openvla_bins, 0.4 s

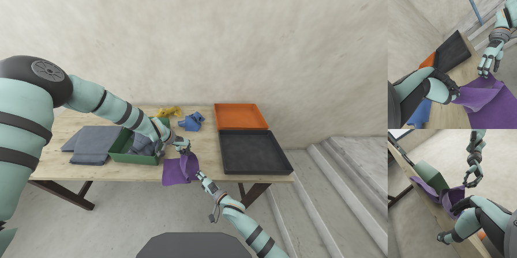R 31 258 643, -39 15 91, -43 -90 -4, 53, tips 13 6 104, 18 72 105, 4 72 105. L -47 112 610, 1 72 70, -94 24 -24, 0, tips 14 -35 103, 18 -46 105, 3 -45 104. Base. Head 0 40. Camera 1428, 0 -71 -70

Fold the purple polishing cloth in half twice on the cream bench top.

128 129 131 128 128 128 168 128 128 128 128 128 128 128 128 128 128 128 128 128 128 128 0 128 128 128 128 128 128 128 128 128 128 128 128 128 128
